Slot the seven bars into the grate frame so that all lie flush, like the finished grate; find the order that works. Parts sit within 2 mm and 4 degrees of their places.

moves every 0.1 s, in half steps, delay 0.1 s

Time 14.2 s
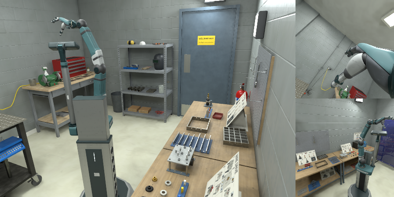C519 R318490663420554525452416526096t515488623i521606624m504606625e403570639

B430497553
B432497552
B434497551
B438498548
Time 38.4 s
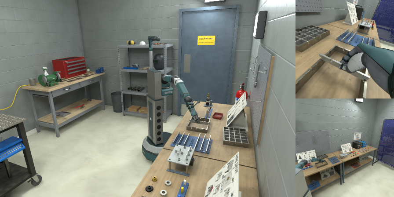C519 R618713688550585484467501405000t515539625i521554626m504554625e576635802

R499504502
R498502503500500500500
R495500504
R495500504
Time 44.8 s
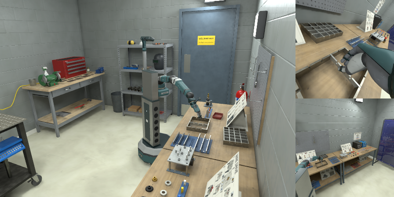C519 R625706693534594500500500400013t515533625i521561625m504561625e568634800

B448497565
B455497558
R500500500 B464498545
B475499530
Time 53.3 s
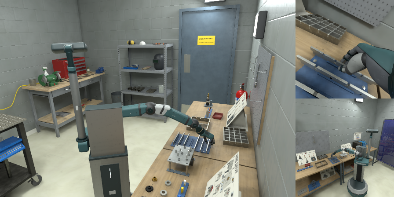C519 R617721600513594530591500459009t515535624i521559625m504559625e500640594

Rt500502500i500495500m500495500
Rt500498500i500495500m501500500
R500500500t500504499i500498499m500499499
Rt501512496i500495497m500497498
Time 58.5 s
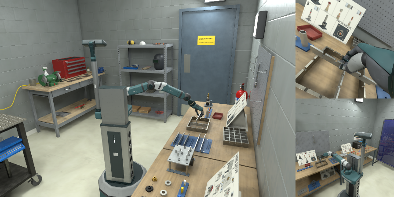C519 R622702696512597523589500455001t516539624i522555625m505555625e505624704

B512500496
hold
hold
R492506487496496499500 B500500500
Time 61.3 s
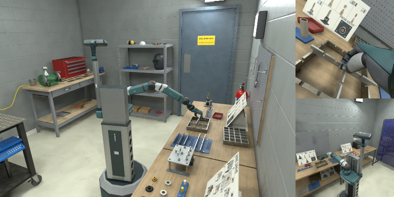C519 R620712695513598517591495460001t516539624i521555625m505555625e506626707

hold
hold
R501496498498498499500
R501498498
R501500498498498499500t503518493
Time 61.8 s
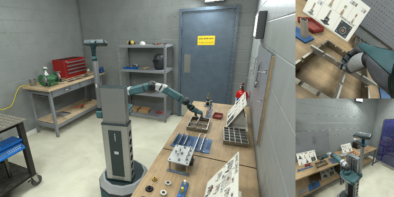C519 R621712695513598516592494460001t516539624i521555625m505555625e507626707

R500502497
R497504498
R497504498
R498502496
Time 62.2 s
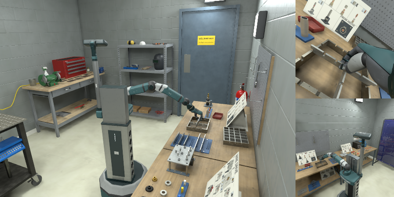C519 R620713694513598516592494461001t516539624i521555625m505555625e507627707

R498500496499500502500
R496500495
R498500493
R498502496
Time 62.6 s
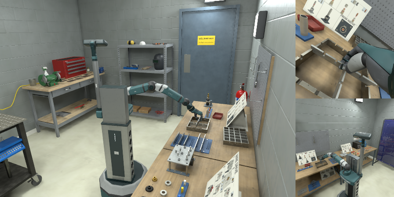C519 R620714694513598515592494461001t516539624i521555625m505555624e507627707

R500506497
hold
hold
Rt502518493m500493497
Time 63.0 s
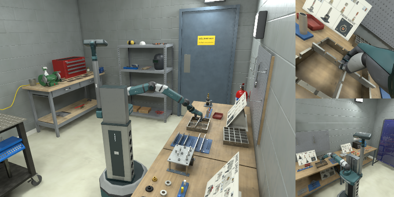C519 R620715693513598515592494461001t516539624i521555625m505554624e507628707

hold
hold
R499494502499498502500
R499492502496496502500
R499490502496496502500
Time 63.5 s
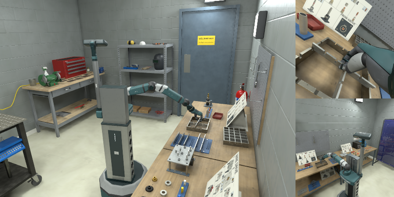C519 R620715693512598515592495461001t516539624i521555625m504554625e507628707

R500490500498496503500
R500490500498496503500
R499492502496496502500
R499494502
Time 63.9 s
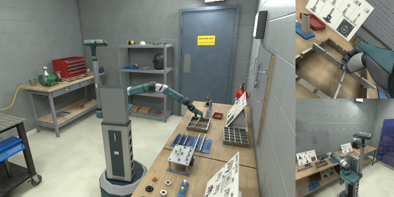C519 R620713693510599513593496465001t516539624i521555625m504554625e507628707

R500498500t501518493
R500502500
R498504499
R498504499500500500500
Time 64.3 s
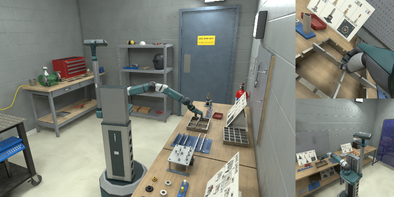C519 R620713694509599512594496466001t516539624i521555625m504554625e507628707

R498506499
hold
R500498500
hold
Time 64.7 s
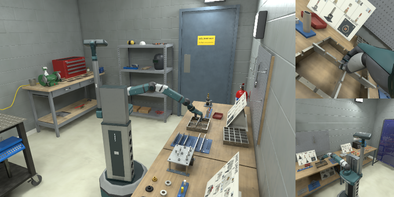C519 R620715694509599512594496466001t516539624i521555625m504554625e507629707

hold
R500498500500502497500
R500500500501502496500
R499502502502504494500
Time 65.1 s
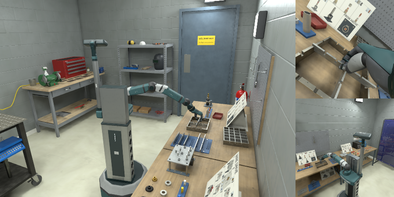C519 R620715694510599512594495465001t516539624i521555625m504554625e507629707

R499504502502504494500
R500504500501502496500
R500506500
R500508500
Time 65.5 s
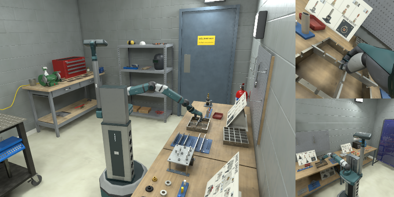C519 R620716694514598513593492463001t515539624i521555625m504554625e507628707

R500504500
R499502502
R500504500
R500506500
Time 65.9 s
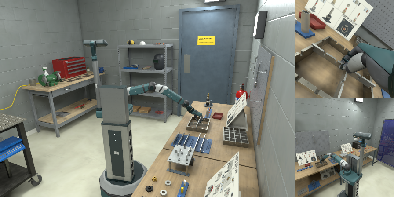C519 R620718694514598513593492463001t515539624i521555625m504554625e507629707

R498506499
R498506499499498502500
R498504499
hold
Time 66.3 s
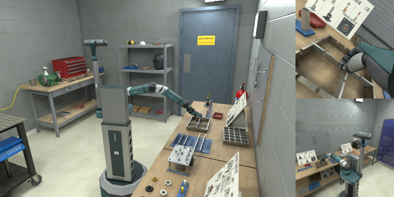C519 R620719694513598513593492464001t515539624i521555625m504554625e508630707

hold
R500500497499500502500
R500502497500500503500
R500504497500500503500
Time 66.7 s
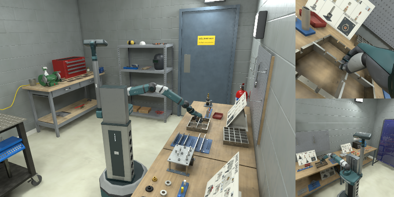C519 R620720694513598513593493464001t515539624i521555625m504554625e508630707

R500506497500500503500t500518493
hold
hold
R498508499t500513495i500492497m500495497
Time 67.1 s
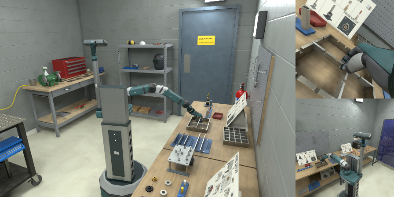C519 R620720693511598513593494464001t515539624i521555625m504554625e508631707

Rt500505499i500497499m500498499
Rt500499500i500501500m500501500
Rt500497500i500503500m500503500
Rt500496500i500504500m500505500
hold
Rt500498500
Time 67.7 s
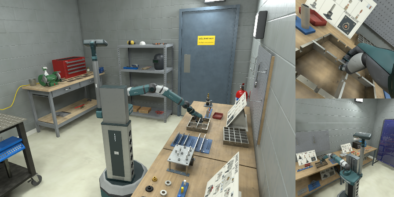C519 R620721693511599513593494464007t515536624i521557625m504557625e508632707

hold
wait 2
R500496500
R500480500
R498462499
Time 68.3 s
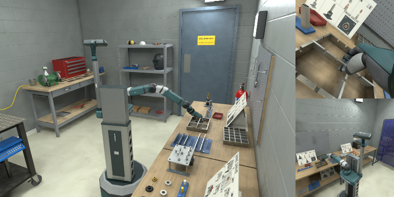C519 R620721693511599513593494464011t515534624i521559625m504560625e508632707

R490442490504506498500t500499500
R480434477508514496500i500501500m500501500
R465450461512522494500
R452478448516528492500
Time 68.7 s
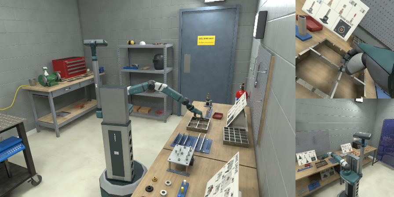C519 R618710691513598515591494459012t515533624i521559625m504560625e505622706

R448494443517532491500
R446498442517532491500
R446498442517532491500
R446498439517532491500
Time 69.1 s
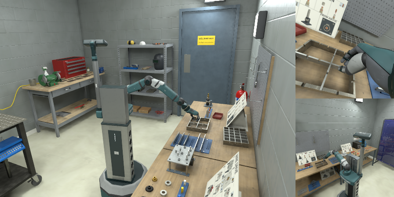C519 R608706680525594523579494439013t515533624i521560625m504561625e498611702

R448500440517532491500
R448500443517530491500
R455498451514526491500
R463500462512522491500
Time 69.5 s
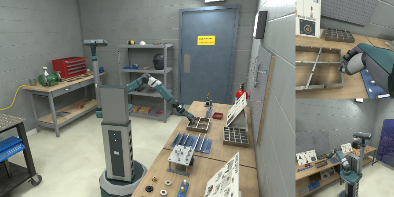C519 R597706668538588528562498422013t515533624i521560625m504561625e493605697

R480500477506512495500
hold
hold
R498500499
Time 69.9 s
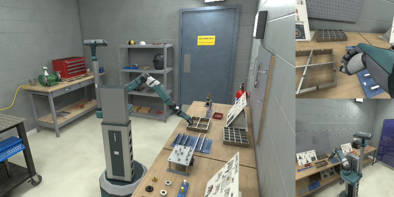C519 R592706662545585528554500416013t515533624i521560625m504561625e490603695

B500500499
B500500491
B500500477
B500500461
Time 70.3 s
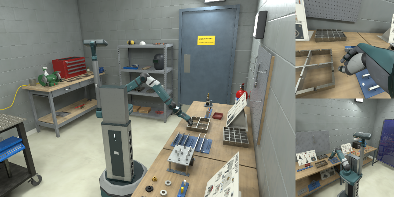C519 R591706659545585527552500415013t515533624i521560625m504561625e490603694

R500500497 B500500448
B500500438
B500500431
B500500429
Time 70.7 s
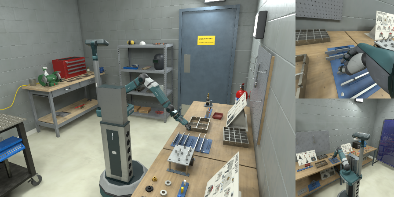C519 R581706632549585520538500407013t515533624i521560625m504561625e488603684

B500500432
B500500439
B500500449
B500500462
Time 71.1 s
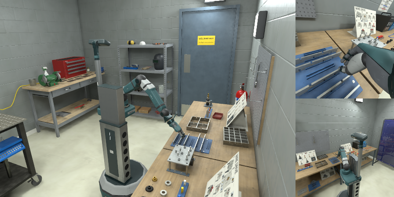C519 R564706603552585510519500402013t515533624i521560625m504561625e482603672

B500500478
R499500502 B499500493
R500500503 B495500505
B487500514
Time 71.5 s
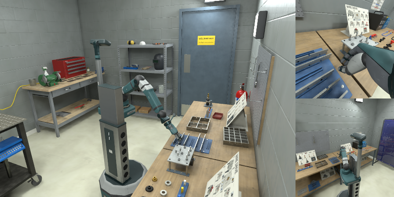C519 R557706595552585507513500401013t515533624i521560625m504561625e479603667

B479500521
R500500497 B472499528
B466499535
R502500501 B459498541
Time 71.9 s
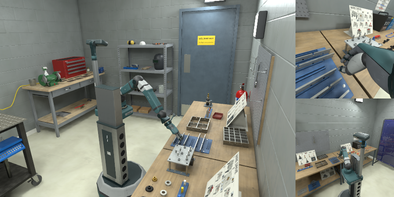C519 R560706597552585511521500402013t515533624i521560625m504561625e476603664

B453498546
B447498551
R500500500 B442497556
B438496562
